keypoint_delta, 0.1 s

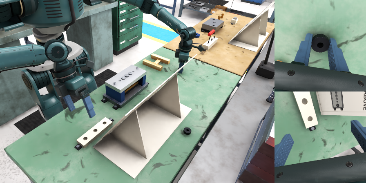R -166 498 503, 28 94 -21, 74 -35 -57, 104. L 271 630 983, 0 100 0, -19 0 -98, 28. Base. Camera 644, 3 63 78, 100 -5 0

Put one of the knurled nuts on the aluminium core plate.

R500500500 L493475496503499511499500488
